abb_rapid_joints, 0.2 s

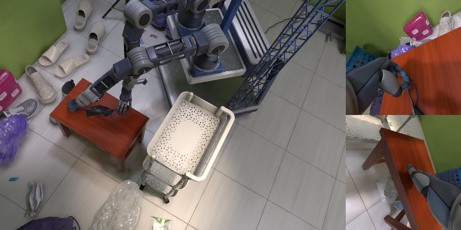R joints -20 74 14 100 4 -19 -48, 617 144 353, 4 -22 -97, 47 86 -18, 25, tips 47 87 62, 22 120 81, 3 129 85, -14 121 82. L joints 6 89 6 51 42 6 -57, 897 144 357, 0 0 -100, -99 15 0, 0, tips 15 -33 91, 16 -45 91, 5 -38 53, -8 -37 47. Torso joints 257. Camera 794 877 1842, -25 -35 -90, -95 28 16
T_ROB_R: MoveAbsJ [-19.6,73.8,13.9,100.2,3.8,-18.8,-48.0], vmax, fine, tool0;
T_ROB_R: g_MoveTo 25.0;
T_ROB_R: Set_thumb [46.7,87.0,62.1];
T_ROB_R: Set_index [22.2,120.5,81.2];
T_ROB_R: Set_middle [3.4,128.8,84.8];
T_ROB_R: Set_ring [-14.5,121.2,82.1];
T_ROB_L: MoveAbsJ [6.1,89.0,5.8,51.0,41.6,5.9,-56.6], vmax, fine, tool0;
T_ROB_L: g_MoveTo 0.0;
T_ROB_L: Set_thumb [14.8,-32.8,90.6];
T_ROB_L: Set_index [15.8,-44.5,91.3];
T_ROB_L: Set_middle [5.4,-37.7,52.8];
T_ROB_L: Set_ring [-8.4,-36.6,46.6];
Set_torso [257.1];

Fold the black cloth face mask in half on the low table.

T_ROB_R: MoveAbsJ [-20.8,73.9,12.7,99.4,5.0,-16.9,-48.0], vmax, fine, tool0;
T_ROB_R: g_MoveTo 10.1;
T_ROB_R: Set_thumb [46.7,87.0,62.0];
T_ROB_R: Set_index [22.2,120.2,81.6];
T_ROB_R: Set_middle [5.5,120.2,94.7];
T_ROB_R: Set_ring [-14.4,121.3,82.0];
T_ROB_L: MoveAbsJ [6.1,89.0,5.9,51.1,41.6,5.8,-56.6], vmax, fine, tool0;
T_ROB_L: Set_thumb [14.9,-37.7,88.1];
T_ROB_L: Set_index [16.8,-41.0,89.6];
